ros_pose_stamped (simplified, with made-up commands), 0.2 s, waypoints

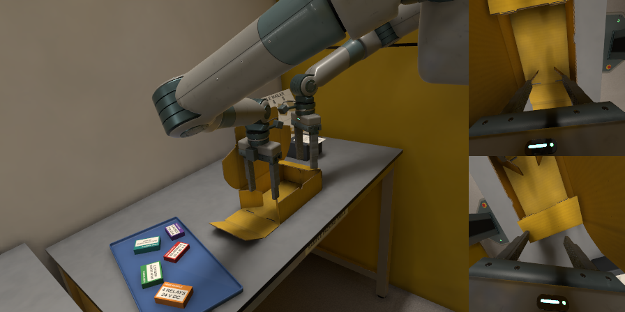R 544 -103 103, -4 6 -100, 91 -41 -6, 92. L 540 114 80, 1 -2 -100, -99 -11 -1, 81. Base. Camera -135 725 584, 74 -56 -38, -64 -76 -12
right_pose: {position: {x: 0.5437, y: -0.1031, z: 0.1029}, orientation: {x: -0.839, y: -0.543, z: 0.002, w: 0.035}}
right_gripper: {position: 0.0917}
left_pose: {position: {x: 0.5401, y: 0.1142, z: 0.0801}, orientation: {x: 0.746, y: -0.665, z: 0.009, w: 0.003}}
left_gripper: {position: 0.0809}
base: {forward: 0.0000, left: 0.0000, turn_left: 0.000}

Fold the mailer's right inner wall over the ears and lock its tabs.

right_pose: {position: {x: 0.5448, y: -0.0900, z: 0.0878}, orientation: {x: -0.863, y: -0.505, z: 0.009, w: 0.015}}
right_gripper: {position: 0.0918}
left_pose: {position: {x: 0.5362, y: 0.1207, z: 0.0598}, orientation: {x: 0.747, y: -0.665, z: -0.001, w: 0.001}}
left_gripper: {position: 0.0826}
base: {forward: -0.0002, left: 0.0001, turn_left: 0.000}
